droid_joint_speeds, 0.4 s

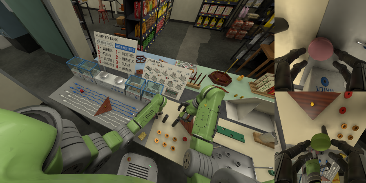R joints 10 -29 84 58 128 153 -69, 452 -211 1035, 1 20 -98, -100 0 -1, 48, tips 18 -30 147, 18 33 147, -18 29 146, -18 -29 146. L joints -32 9 22 66 138 109 95, 511 -37 869, 17 3 -98, -15 99 0, 68, tips 18 42 146, 18 -43 146, -18 -42 147, -18 42 147. Torso joints 818. Base. Camera 106 16 1657, 59 15 -79, 24 -97 0

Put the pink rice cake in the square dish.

[0.00, 0.00, 0.00, 0.00, 0.00, 0.00, 0.00, 0.64, 0.000, 0.000, 0.000, 0.000, 0.000, 0.000, 0.000, 0.000, 0.000, 0.000, 0.000, 0.000, 0.00, 0.00, 0.00, 0.00, 0.00, 0.00, 0.00, 0.54, 0.000, -0.013, 0.000, 0.000, 0.012, 0.000, 0.000, 0.013, 0.000, 0.000, -0.013, 0.000, 0.000, 0.000, 0.000, 0.000]
